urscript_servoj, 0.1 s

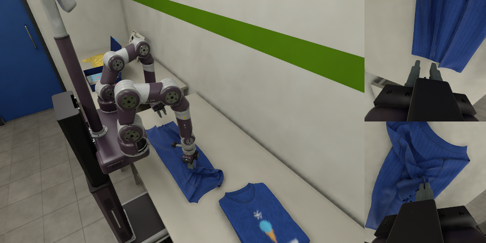R joints 14 7 78 88 -1 4 35, 315 -252 106, 5 -1 -100, -74 -67 -3, 2. L joints 6 29 37 116 0 -15 -96, 377 220 142, 24 3 -97, -97 0 -24, 28. Torso joints 834. Base. Camera -73 -910 1034, 37 69 -63, 86 -50 -5
servoj([0.2407, 0.1271, 1.3582, 1.5334, -0.0152, 0.0652, 0.6140]) # right
rq_move(249) # right
servoj([0.0985, 0.4979, 0.6498, 2.0162, 0.0077, -0.2668, -1.6696]) # left
rq_move(180) # left
set_torso([0.834])
set_base([0.000, 0.000, 0.0000])

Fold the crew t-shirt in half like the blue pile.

servoj([0.2475, 0.1603, 1.4159, 1.5206, 0.0237, -0.0116, 0.5857]) # right
rq_move(255) # right
servoj([0.0981, 0.5135, 0.6191, 2.0369, 0.0083, -0.2721, -1.6700]) # left
set_torso([0.833])
